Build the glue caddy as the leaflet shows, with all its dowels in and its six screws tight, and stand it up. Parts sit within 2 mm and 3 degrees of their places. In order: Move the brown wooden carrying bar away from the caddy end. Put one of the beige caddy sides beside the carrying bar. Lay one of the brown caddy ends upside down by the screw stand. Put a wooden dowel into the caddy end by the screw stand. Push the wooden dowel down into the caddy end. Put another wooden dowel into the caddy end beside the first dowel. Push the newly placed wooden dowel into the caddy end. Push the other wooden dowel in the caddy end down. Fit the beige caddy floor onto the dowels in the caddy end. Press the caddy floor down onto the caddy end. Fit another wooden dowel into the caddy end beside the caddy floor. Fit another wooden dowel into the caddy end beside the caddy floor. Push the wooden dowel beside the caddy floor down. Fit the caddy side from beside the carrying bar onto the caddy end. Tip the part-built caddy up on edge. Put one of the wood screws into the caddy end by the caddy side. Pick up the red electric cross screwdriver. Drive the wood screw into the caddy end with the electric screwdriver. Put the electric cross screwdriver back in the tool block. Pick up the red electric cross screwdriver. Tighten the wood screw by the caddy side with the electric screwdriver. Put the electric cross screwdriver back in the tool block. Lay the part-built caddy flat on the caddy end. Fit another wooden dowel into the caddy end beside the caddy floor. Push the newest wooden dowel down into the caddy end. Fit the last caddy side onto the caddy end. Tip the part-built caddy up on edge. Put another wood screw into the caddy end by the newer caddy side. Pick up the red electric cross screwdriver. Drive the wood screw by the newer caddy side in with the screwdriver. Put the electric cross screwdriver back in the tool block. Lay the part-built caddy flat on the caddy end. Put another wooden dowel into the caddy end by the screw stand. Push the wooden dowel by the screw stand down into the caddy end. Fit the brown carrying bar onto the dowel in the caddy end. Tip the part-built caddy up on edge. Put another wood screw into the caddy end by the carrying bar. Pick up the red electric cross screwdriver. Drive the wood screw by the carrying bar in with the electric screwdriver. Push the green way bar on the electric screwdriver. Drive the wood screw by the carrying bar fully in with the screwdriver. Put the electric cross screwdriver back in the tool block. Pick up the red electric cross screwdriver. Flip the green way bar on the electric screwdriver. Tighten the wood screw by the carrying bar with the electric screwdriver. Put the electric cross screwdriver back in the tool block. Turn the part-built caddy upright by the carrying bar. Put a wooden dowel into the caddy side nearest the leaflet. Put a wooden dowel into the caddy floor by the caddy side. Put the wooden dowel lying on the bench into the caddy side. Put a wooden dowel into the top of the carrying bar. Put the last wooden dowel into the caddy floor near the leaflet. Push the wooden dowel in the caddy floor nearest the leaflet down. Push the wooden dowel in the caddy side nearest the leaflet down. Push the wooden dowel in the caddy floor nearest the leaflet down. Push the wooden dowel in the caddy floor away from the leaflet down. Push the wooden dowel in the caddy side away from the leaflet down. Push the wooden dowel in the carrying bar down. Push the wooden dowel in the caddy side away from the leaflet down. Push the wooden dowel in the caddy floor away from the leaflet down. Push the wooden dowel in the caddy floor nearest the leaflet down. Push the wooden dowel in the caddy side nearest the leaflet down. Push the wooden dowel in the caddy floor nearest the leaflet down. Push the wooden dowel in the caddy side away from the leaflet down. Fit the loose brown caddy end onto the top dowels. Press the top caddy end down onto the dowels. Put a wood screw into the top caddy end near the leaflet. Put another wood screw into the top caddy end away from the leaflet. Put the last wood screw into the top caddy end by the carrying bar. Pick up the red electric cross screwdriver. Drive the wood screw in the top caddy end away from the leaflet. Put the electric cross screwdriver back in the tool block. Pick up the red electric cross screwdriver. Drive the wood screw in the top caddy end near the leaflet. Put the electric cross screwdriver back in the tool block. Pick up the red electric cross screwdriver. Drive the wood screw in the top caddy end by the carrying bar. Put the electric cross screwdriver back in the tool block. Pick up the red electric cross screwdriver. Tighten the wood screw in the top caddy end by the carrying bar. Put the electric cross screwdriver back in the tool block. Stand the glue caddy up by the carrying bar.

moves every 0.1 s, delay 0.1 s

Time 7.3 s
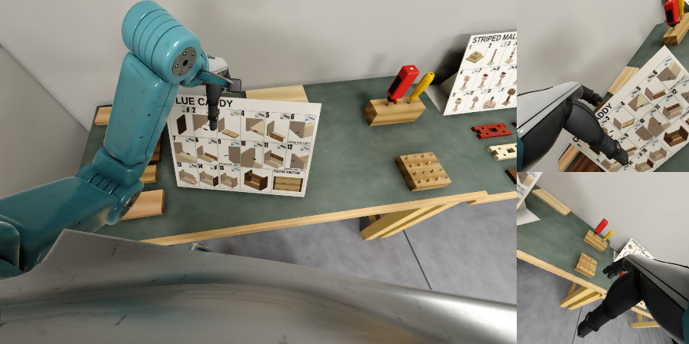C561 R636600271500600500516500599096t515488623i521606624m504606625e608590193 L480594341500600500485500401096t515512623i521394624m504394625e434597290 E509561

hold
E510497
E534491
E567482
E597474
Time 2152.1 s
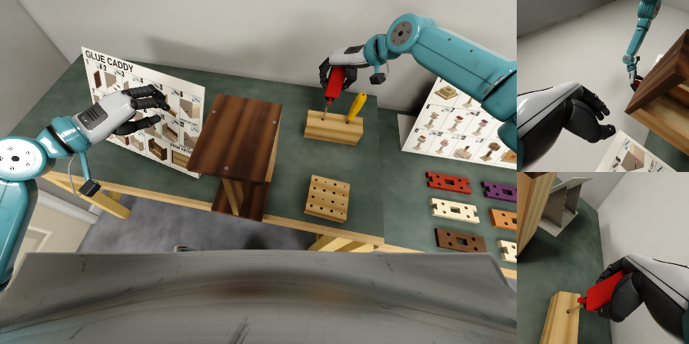C564 R556611379499600508425494566032t496523621i523566624m506575626e601554296 L451586331542565563438572468021t515471624i521436626m504435625e398592229 E500562

hold
R500498501t519545482i497475490m500482494
hold
R500498501
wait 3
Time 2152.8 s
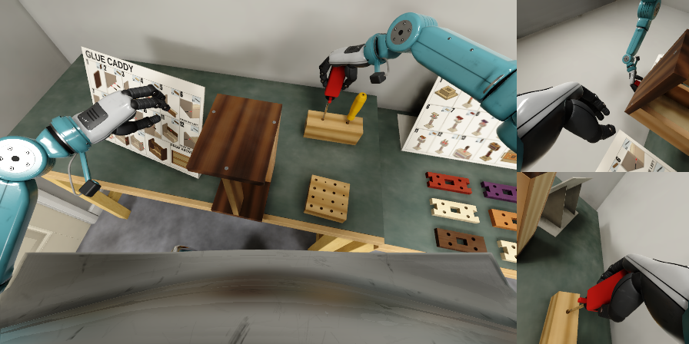C564 R556611380499600508425494566032t496523621i520567625m506575626e601554296 L451586331542565563438572468021t515471624i521436626m504435625e398592229 E500562

hold
R501500499
hold
R501500500
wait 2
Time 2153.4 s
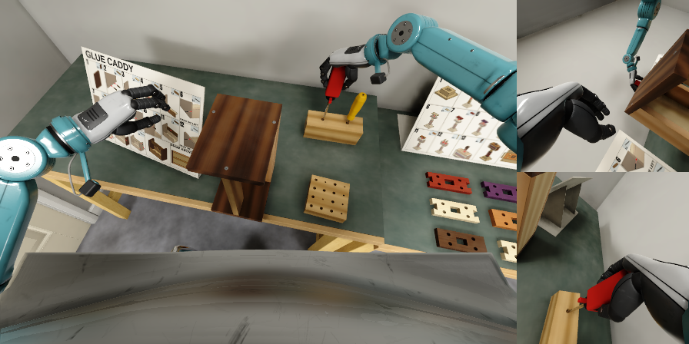C564 R557611380499600508425494566032t496523621i520567625m506575626e601554296 L451586331542565563438572468021t515471624i521436626m504435625e398592229 E500562

hold
hold
R499499499
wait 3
R500501500
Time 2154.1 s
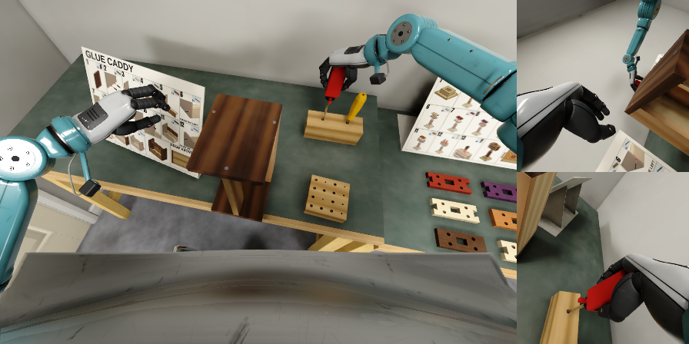C564 R556611379499600508425494566032t496523621i520567625m506575626e601554296 L451586331542565563438572468021t515471624i521436626m504435625e398592229 E500562

R500503500
R500504500
R500503500e500498501
hold
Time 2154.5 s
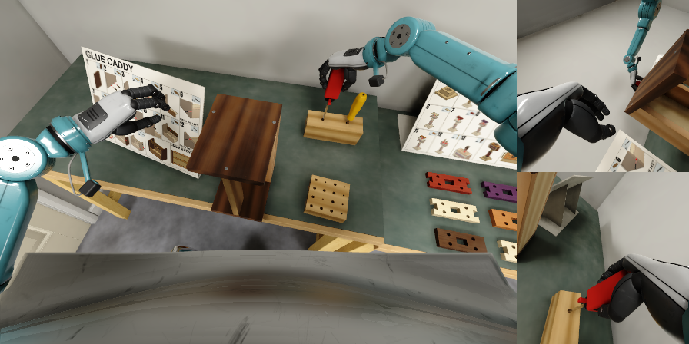C564 R556613379499600508425494566032t496523621i520567625m506575626e600554296 L451586331542565563438572467021t515471624i521436626m504435625e398592229 E500562

R501499500
hold
hold
R500501499
